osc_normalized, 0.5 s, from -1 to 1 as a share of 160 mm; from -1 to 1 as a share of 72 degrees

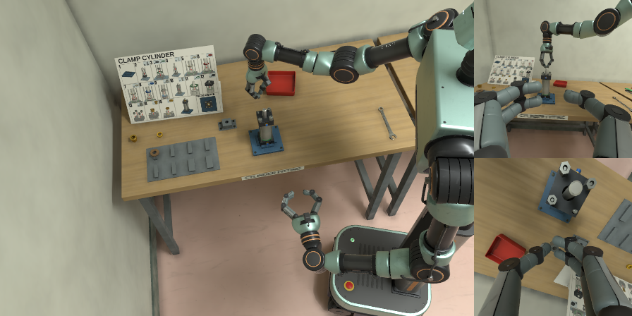R 635 -322 1067, 0 0 -100, 67 75 0, 2, tips 0 -11 145, 12 7 146, -12 8 147. L 422 94 1080, 37 -92 11, -93 -37 0, 29, tips 0 24 129, 12 -23 131, -12 -23 131. Base. Camera 371 761 2317, 19 -52 -84, -97 -21 -9

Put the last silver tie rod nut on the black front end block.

[-0.032, 0.312, -0.022, 0.003, 0.001, 0.055, 1.00, 0.000, 0.006, -0.001, 0.000, 0.000, 0.000, 0.000, 0.000, 0.000, 0.000, 0.002, 0.000, 0.000, 0.000, 0.000, 0.54, 0.000, 0.000, 0.000, 0.000, 0.000, 0.000, 0.000, 0.000, 0.000, 0.000, 0.000, 0.000]
